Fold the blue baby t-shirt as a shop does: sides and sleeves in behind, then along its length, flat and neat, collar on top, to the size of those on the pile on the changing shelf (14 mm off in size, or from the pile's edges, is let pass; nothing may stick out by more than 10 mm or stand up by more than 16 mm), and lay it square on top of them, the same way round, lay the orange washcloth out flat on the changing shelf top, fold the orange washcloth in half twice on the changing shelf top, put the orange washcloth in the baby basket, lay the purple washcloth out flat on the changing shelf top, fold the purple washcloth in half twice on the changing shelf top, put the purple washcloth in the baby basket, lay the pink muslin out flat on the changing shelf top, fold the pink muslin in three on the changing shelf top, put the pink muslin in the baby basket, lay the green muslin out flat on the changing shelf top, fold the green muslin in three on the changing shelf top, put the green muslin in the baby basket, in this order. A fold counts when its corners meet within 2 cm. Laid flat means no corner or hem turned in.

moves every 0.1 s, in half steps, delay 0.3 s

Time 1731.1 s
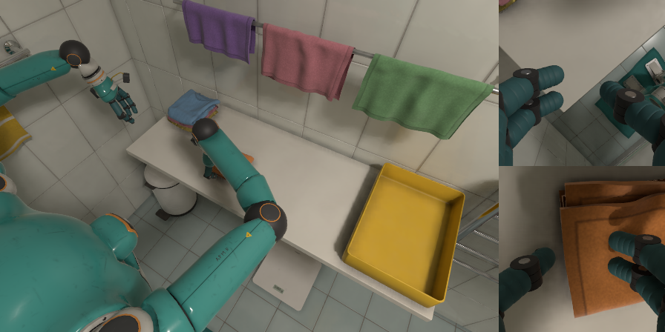C552 R473693396505598522552479583041t500470645i512529647m488529647e507639319 L399659427530595501524494403028t500523646i512478647m488478647e315619395

hold
hold
R497500492
R492500486
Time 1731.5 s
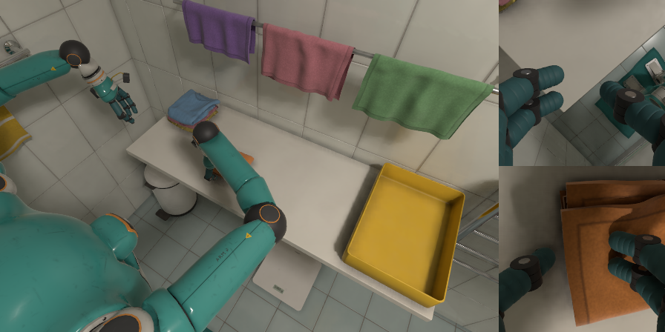C552 R473694396505597522552479583041t500470645i512529647m488529647e507640318 L399659427530595501524494403028t500523646i512478647m488478647e315619395

R491500482
R491500482
R489500483
R489500483
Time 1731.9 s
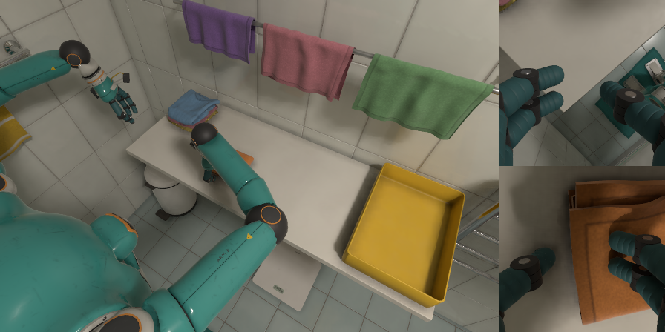C552 R472694393505597522552479583042t500470645i512529647m488529647e508640318 L399659427530595501524494403028t500523646i512478647m488478647e315619395

R489500483
R490500485
R494500489
hold
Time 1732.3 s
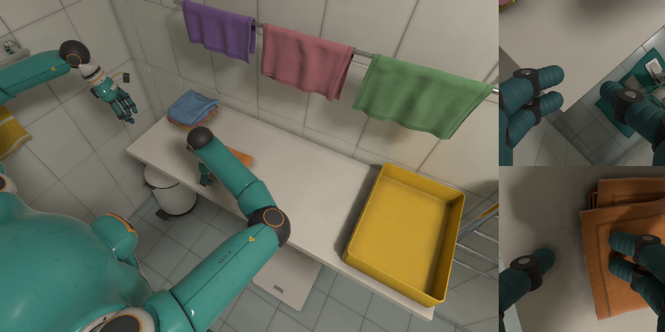C552 R470694390505597522552479583042t500470645i512529647m488529647e509641316 L399659427530595501524494403028t500523646i512478647m488478647e315619395

hold
hold
R502500506
R505500509
R506500511
